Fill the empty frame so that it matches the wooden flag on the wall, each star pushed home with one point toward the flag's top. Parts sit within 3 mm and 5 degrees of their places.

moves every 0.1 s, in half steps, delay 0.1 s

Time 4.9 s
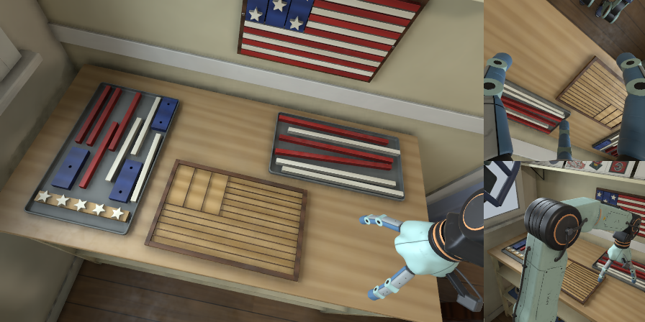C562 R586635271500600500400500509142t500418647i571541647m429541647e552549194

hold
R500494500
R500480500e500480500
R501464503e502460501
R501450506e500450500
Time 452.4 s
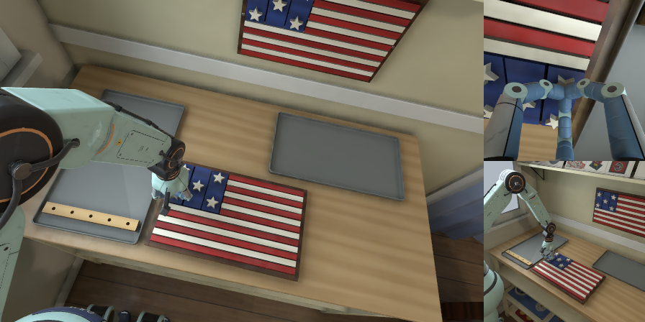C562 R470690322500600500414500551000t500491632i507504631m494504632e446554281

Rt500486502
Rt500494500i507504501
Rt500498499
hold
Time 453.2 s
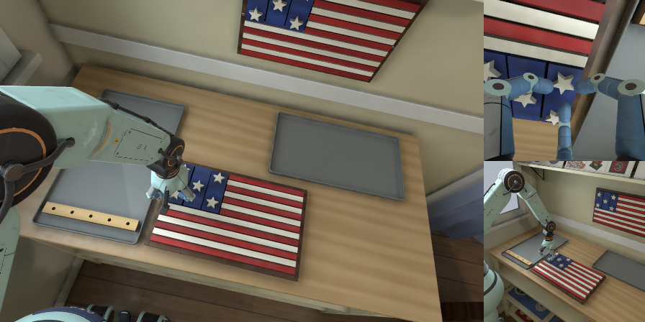C562 R469687323500600500414500551033t500476633i521512633m479512632e446553280

R449484533
R439486541
R438486543
R438494543
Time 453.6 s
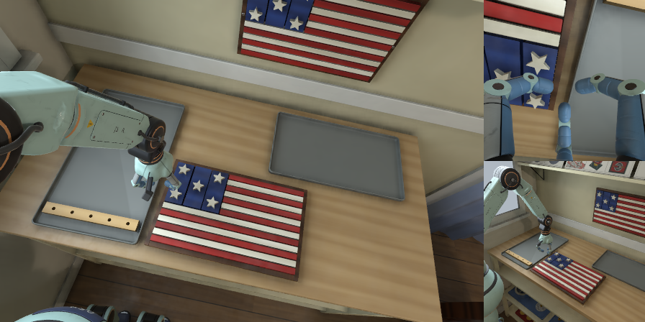C562 R458683330500600500414500551033t500476633i521512633m479512632e439551280

R438504543
R438508543
R437508540
R440508539
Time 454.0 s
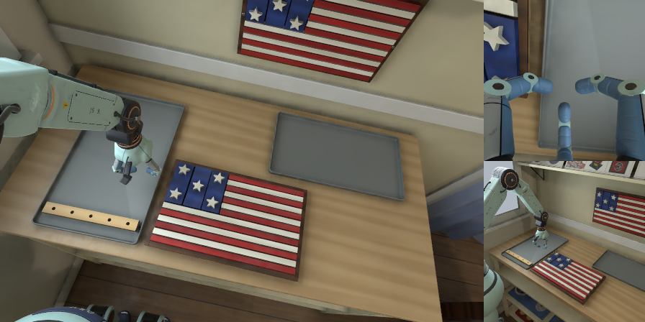C562 R443684340500600500414500551033t500476633i521512633m479512632e430554286

R443508539
R441508538
R444506537
R466504523
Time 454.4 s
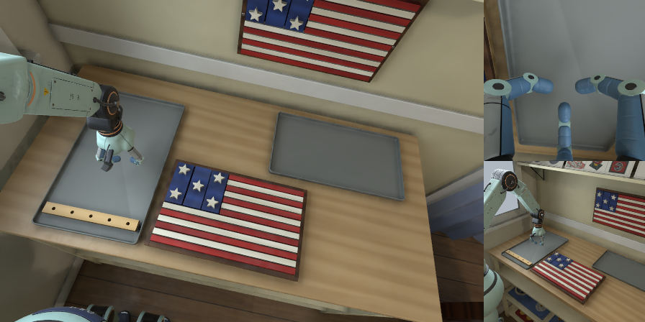C562 R430685349500600500414500551033t500476633i521512633m479512632e424558291

hold
R500500500
hold
R499502502t500495500i505503500m495502500
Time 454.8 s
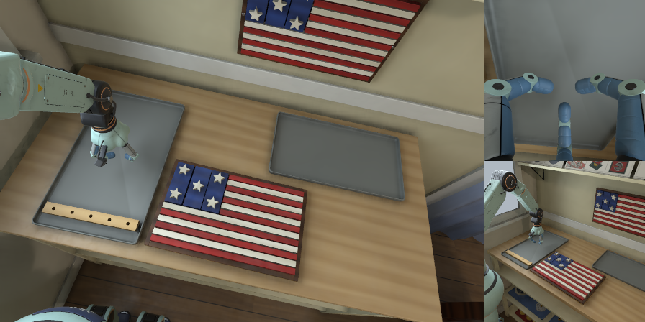C562 R429685350500600500414500551033t500476633i521512633m479512632e423559291

R486504510t500490504i515509511m485508511
R472508520t500480513i521512513m479512513
R474516517t500476513i519511511m482510511
R484524509i512507505m488507505
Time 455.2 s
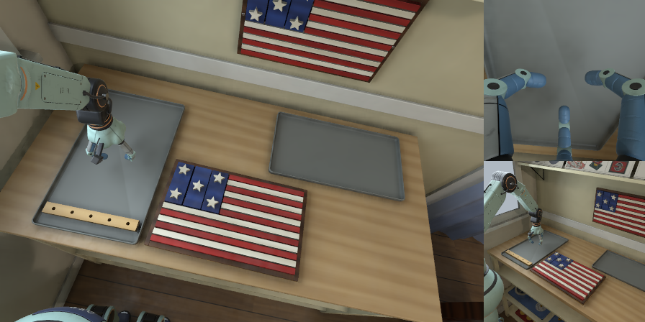C562 R424687353500600500414500551075t500456644i540523645m460523645e421561293

R493526503
R499524502
R500516500
R500506500
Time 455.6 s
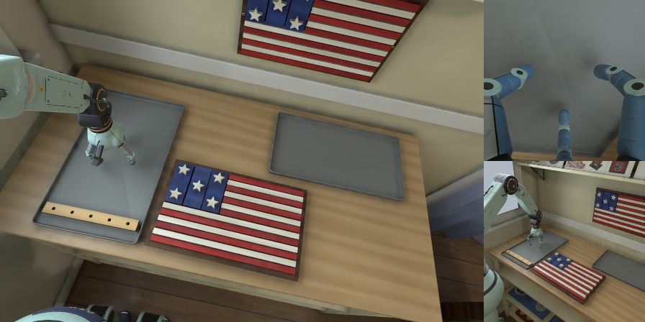C562 R424692353500600500414500551089t500447647i545526647m454526647e421564295

hold
hold
R500508500
R499518502
R499520502
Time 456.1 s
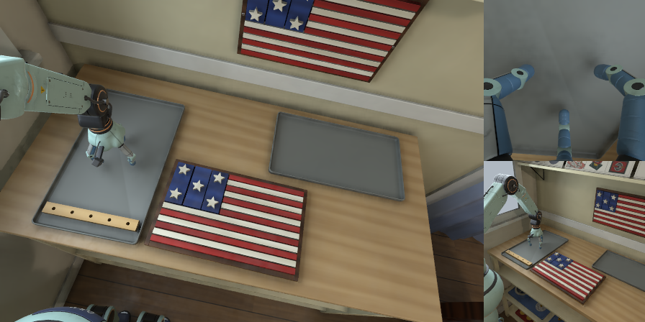C562 R424693353500600500414500551089t500447647i545526647m454526647e421565296

R500518500
R501514498
R500512500
R500512500
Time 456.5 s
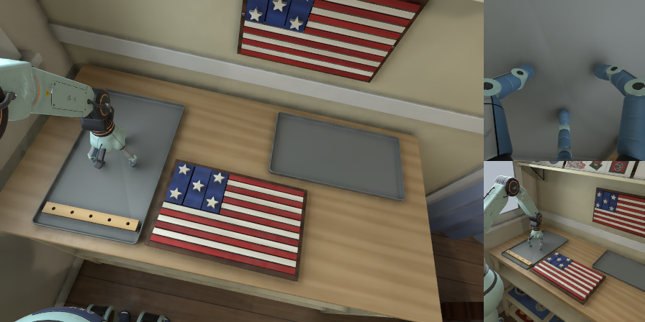C562 R424696353499600500414499551090t500447647i546527647m454526646e421567298

hold
hold
R498512503m499501500
R494512506
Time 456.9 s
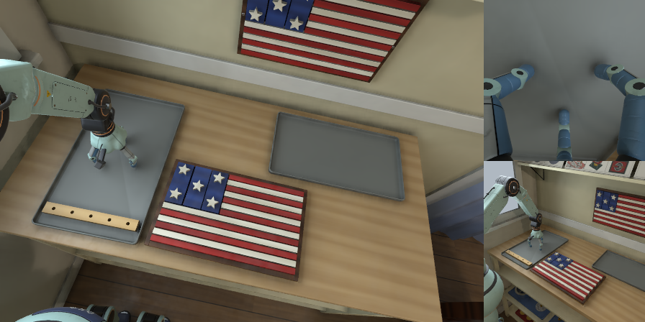C562 R423696354499600500414499551089t500447646i546526646m455525646e421567298

R489512509
R486512514499502497500m499503501
R483512518i499504500
R483512518t500501500i499505501
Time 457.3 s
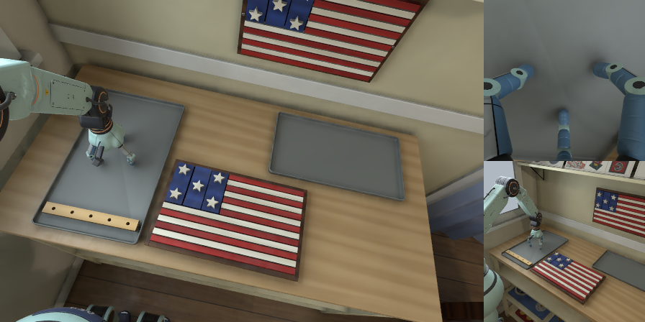C562 R421696356499600500414499551088t500447647i547523646m455524646e420569299

R483512518500502500500i499506501m498504501
R484512516498504499500i499505501m497505501
R486512514m497505501
R487512513i499504501m497506501
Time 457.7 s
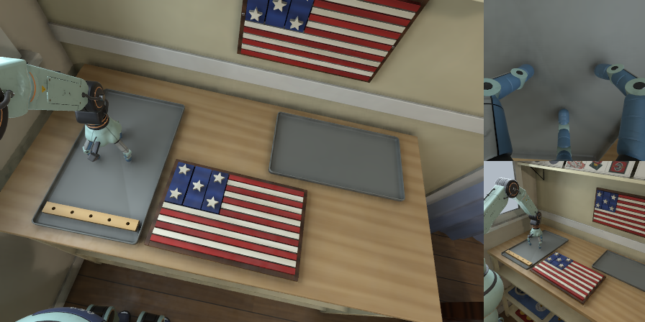C562 R419696359499600500415499553089t500447646i546526646m455525646e418570300

hold
Rm497506501
Ri498504501
Rm497505501
R498512503m497505501
R498504503
R498494503498498499500
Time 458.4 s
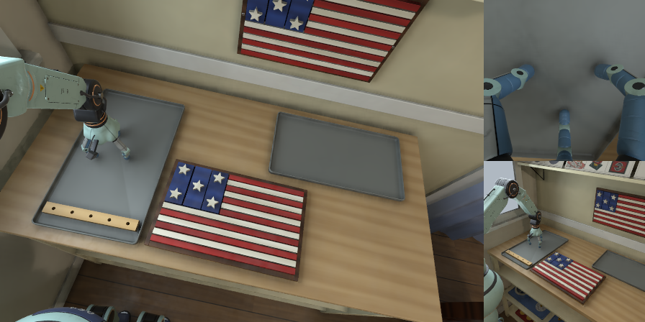C562 R417696360499600501415499553090t500447646i546527647m454527647e418571300

R489490512498490499500i499502500
R482490524501480498500i501498499m500499499
R472496534501474498500i501497499m502496499
R468500541498472499500
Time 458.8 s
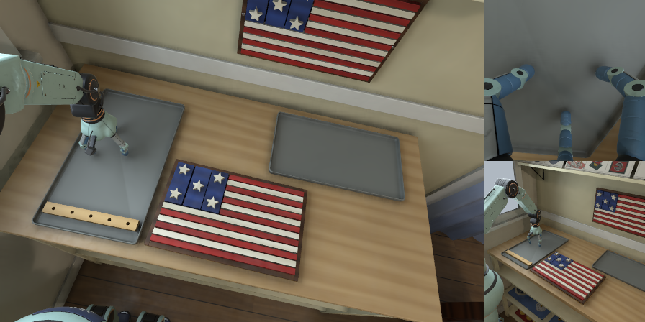C562 R415694364500600501410500544092t500447646i545529647m452530647e415572301

R467502543500470500500
R469506539500470500500
R473508530500476500500
R477508520502484501500
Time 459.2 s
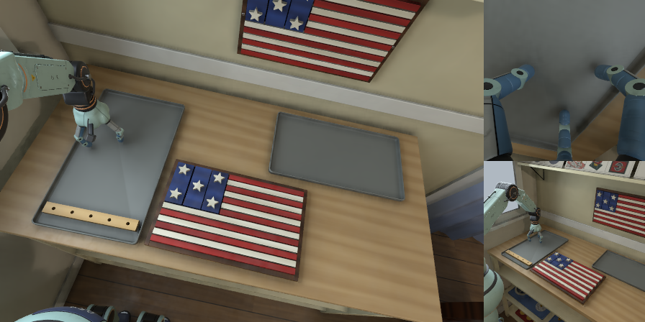C562 R407695373500600500403500523090t500447646i545527646m454527647e411580305

R486504510502492501500
hold
hold
hold
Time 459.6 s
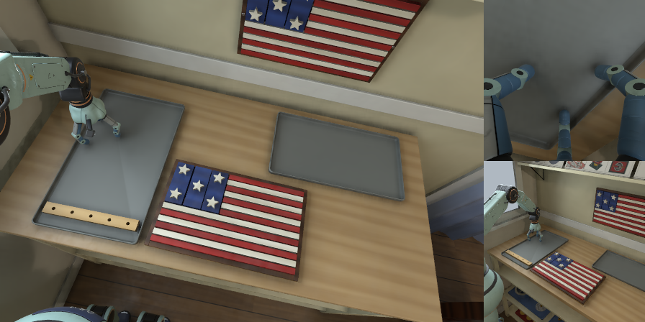C562 R405696375500600500402500517090t500447646i545527646m454527647e411581305

R494502501
R489504502
R489504502
R489502502
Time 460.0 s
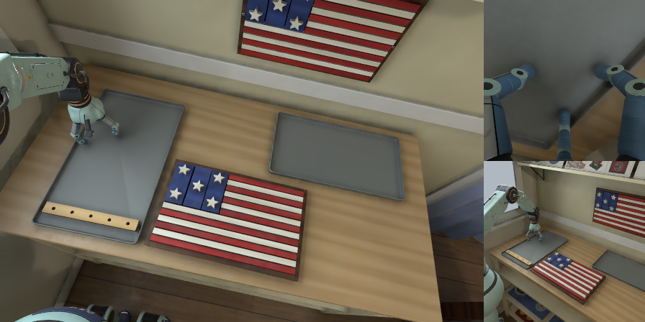C562 R403696375500600500402500517090t500447646i546527646m454527647e410582305

R489502502
R489502502i501500500
R491502506
R492502509
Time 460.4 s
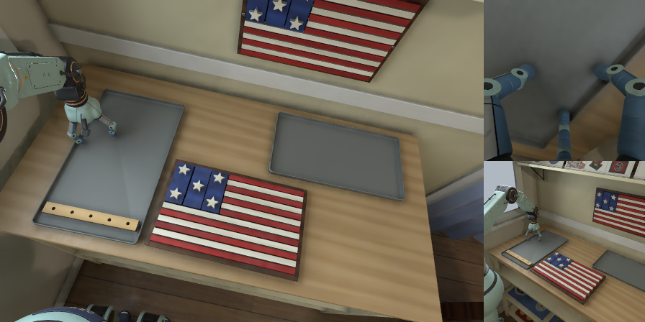C562 R401696376500600500402500517090t500447646i546526646m454526647e409582306

R492502509500502500500
R491502511i500500501
R487502513500502500500
R486502514i499501501
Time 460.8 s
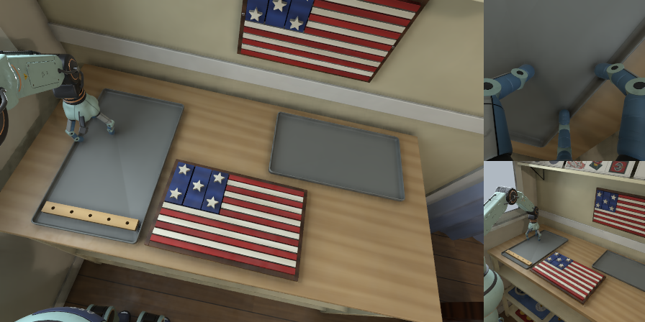C562 R399696378500600500402500519090t500447646i548525647m454526647e407585306

R486502514500502500500
R486502514i497502500
R488502514501502498500
R491502513
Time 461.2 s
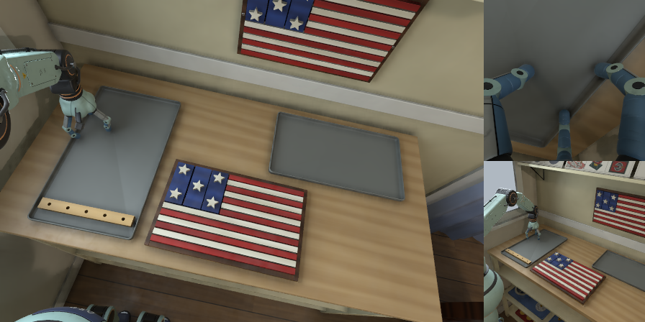C562 R396696381500600500402500519090t500447646i547526647m454527647e406588308

R494502508i498502500
R498502503500502500500i498503500
hold
hold
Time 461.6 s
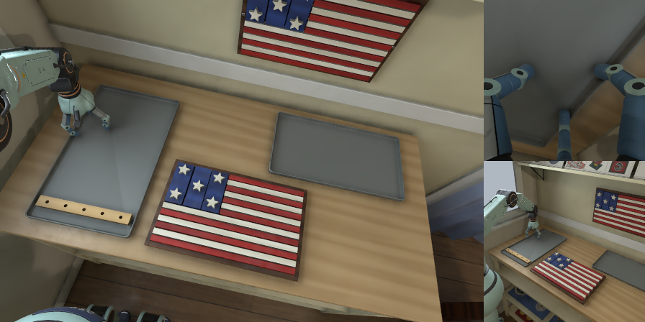C562 R395696382500600500402500520090t500447646i545526647m454527647e406589308

R503498499
R507492497
R509478494
R509464489i501499500
R507448476
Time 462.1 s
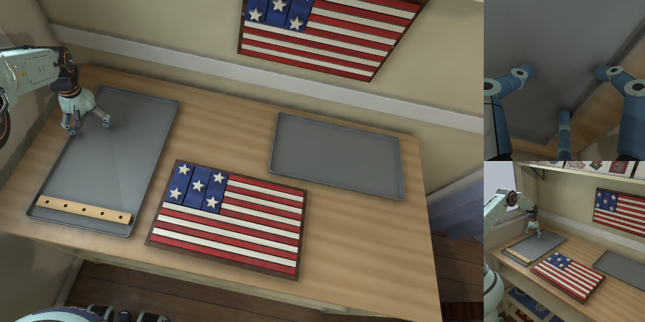C562 R397693381500600500402500520090t500447646i544528647m454527647e407585306

R503440466
R501458477i501499500
R501488491
hold
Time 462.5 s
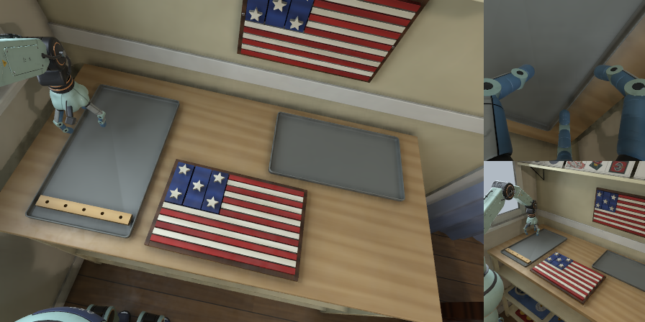C562 R398683376500600500402500520090t500447646i545527647m454527647e407575302

hold
R503482473t500494500i506503500m495503500
R507466447t500482500i516509500m485508500
R507458435t500472500i525514500m476514500
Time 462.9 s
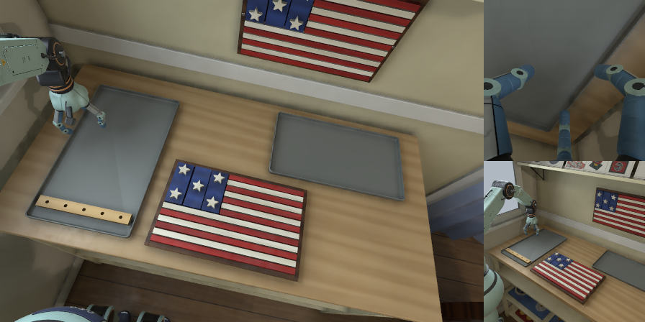C562 R398681372500600500402500520096t500444647i548528647m452528647e408569298

R506462437t500477500
R506462441t500488499
R506460441
R505466436
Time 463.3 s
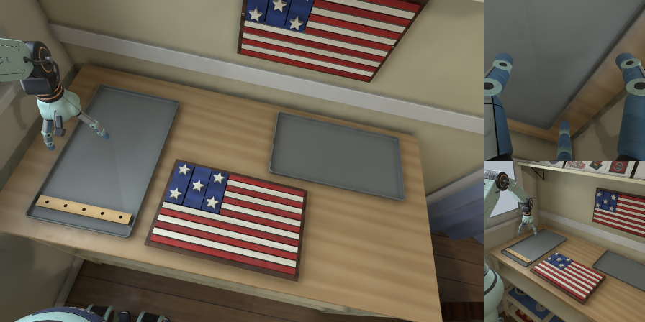C562 R399673360500600501402500520142t500418647i571541647m430541647e409558291

R504472433
R504474433
R504474433
R505472431
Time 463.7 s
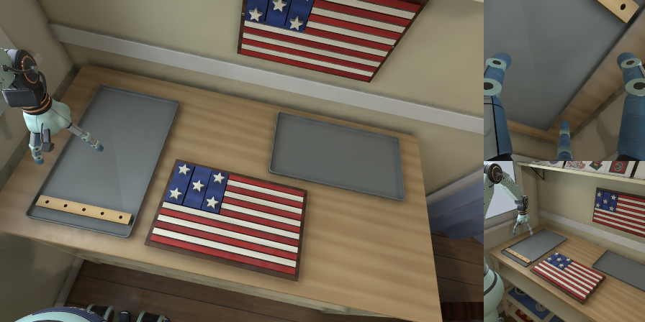C562 R400666344500600501402500520142t500418646i571541647m429541647e410545277

R505472438
R504484462
hold
hold
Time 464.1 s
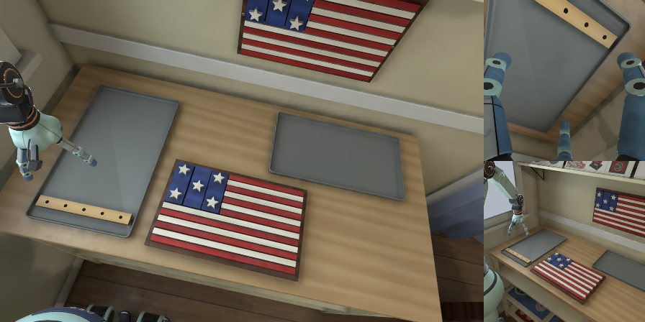C562 R401661333500600501402500520142t500418646i571541647m429541647e411540270

R499500502
hold
hold
hold
